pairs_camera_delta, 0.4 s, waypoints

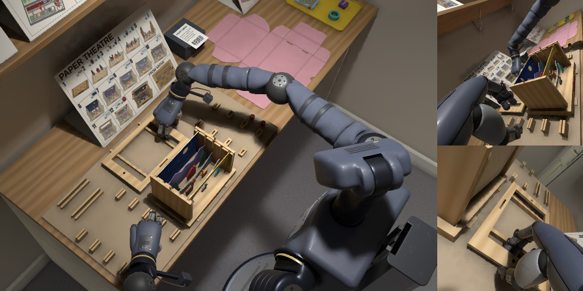R -164 -51 1590, -7 51 86, -59 67 -45, 22, tips 15 29 124, 24 66 125, 6 66 125, -10 40 60, -21 40 54. L -167 230 1230, -5 8 100, -4 100 -9, 31, tips 15 -23 124, 24 -70 125, 6 -69 125, -10 -40 66, -21 -39 60. Base. Camera 2194, 7 -52 -85

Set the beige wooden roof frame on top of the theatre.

R: position x=+0 y=-10 z=-15 rotation rx=-0.2 ry=+0.1 rz=+0.5 grip=-15 thumb thumb_x=+4 thumb_y=+34 thumb_z=-14 index index_x=-3 index_y=-18 index_z=-6 middle middle_x=+0 middle_y=-18 middle_z=-7 ring ring_x=+0 ring_y=+1 ring_z=-3 little little_x=+0 little_y=+1 little_z=-2 | L: position x=+0 y=+0 z=+0 rotation rx=-0.4 ry=-0.2 rz=-0.6 grip=+1 thumb thumb_x=+0 thumb_y=+0 thumb_z=+0 index index_x=+0 index_y=+0 index_z=+0 middle middle_x=+0 middle_y=+0 middle_z=+0 ring ring_x=+0 ring_y=+0 ring_z=+0 little little_x=+0 little_y=+0 little_z=+0 | base forward=+0 left=+0 turn_left=+0.0
